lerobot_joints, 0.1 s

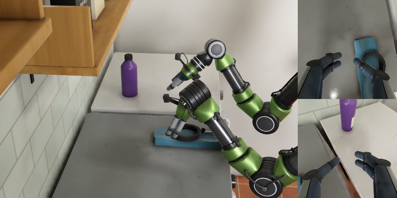R joints 16 23 123 29 -100 100, 629 -357 122, 56 -38 -74, -45 -89 11, 36, tips 0 -27 145, 12 26 147, -12 26 147. L joints -18 33 108 43 -105 113, 610 -35 112, 37 -16 -91, -21 -97 8, 28, tips 0 23 146, 12 -22 147, -12 -22 146. Torso joints 475. Camera 545 1277 970, 10 -87 -49, -99 -11 -1
{"right_j1.pos": 16.4, "right_j2.pos": 22.5, "right_j3.pos": 122.8, "right_j4.pos": 28.8, "right_j5.pos": -99.8, "right_j6.pos": 99.7, "right_grip.pos": 29, "right_thumb_x.pos": 0.0, "right_thumb_y.pos": -27.3, "right_thumb_z.pos": 145.2, "right_index_x.pos": 11.5, "right_index_y.pos": 26.2, "right_index_z.pos": 146.5, "right_middle_x.pos": -11.5, "right_middle_y.pos": 25.7, "right_middle_z.pos": 146.5, "left_j1.pos": -18.3, "left_j2.pos": 32.7, "left_j3.pos": 107.7, "left_j4.pos": 43.2, "left_j5.pos": -104.8, "left_j6.pos": 113.4, "left_grip.pos": 22, "left_thumb_x.pos": 0.0, "left_thumb_y.pos": 23.2, "left_thumb_z.pos": 145.5, "left_index_x.pos": 11.5, "left_index_y.pos": -22.0, "left_index_z.pos": 146.7, "left_middle_x.pos": -11.5, "left_middle_y.pos": -22.2, "left_middle_z.pos": 146.3, "t1.pos": 475.4}

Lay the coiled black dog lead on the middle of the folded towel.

{"right_j1.pos": 16.4, "right_j2.pos": 22.5, "right_j3.pos": 122.8, "right_j4.pos": 28.7, "right_j5.pos": -99.8, "right_j6.pos": 99.7, "right_grip.pos": 29, "right_thumb_x.pos": 0.0, "right_thumb_y.pos": -27.6, "right_thumb_z.pos": 145.2, "right_index_x.pos": 11.5, "right_index_y.pos": 26.5, "right_index_z.pos": 146.5, "right_middle_x.pos": -11.5, "right_middle_y.pos": 26.1, "right_middle_z.pos": 146.4, "left_j1.pos": -17.0, "left_j2.pos": 31.2, "left_j3.pos": 112.8, "left_j4.pos": 34.5, "left_j5.pos": -103.7, "left_j6.pos": 116.7, "left_grip.pos": 22, "left_thumb_x.pos": 0.0, "left_thumb_y.pos": 23.0, "left_thumb_z.pos": 145.5, "left_index_x.pos": 11.5, "left_index_y.pos": -21.5, "left_index_z.pos": 146.6, "left_middle_x.pos": -11.5, "left_middle_y.pos": -22.9, "left_middle_z.pos": 146.3, "t1.pos": 475.4}
